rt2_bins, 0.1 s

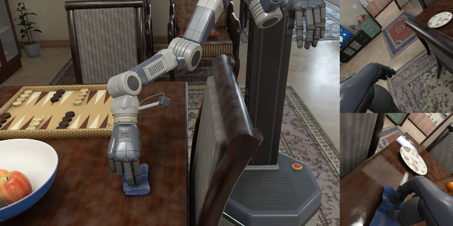R 634 -486 767, 2 0 -100, 100 6 2, 9, tips 14 31 125, 24 55 126, 7 56 126, -10 40 66, -21 39 60. L 424 -61 1057, 0 0 -100, -100 0 0, 96, tips 15 12 123, 21 -106 124, 4 -106 125, -13 -107 122, -28 -104 102. Camera 1323 -343 1316, -88 -6 -47, -4 100 -5

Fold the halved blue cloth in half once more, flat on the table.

0 128 128 137 129 121 128 255 128 128 128 128 128 128 128 128 128 128 128 128 128 128 128 128 128 128 128 128 128 0 128 128 128 128 128 128 128 128 128 128 128 128 128 128 128
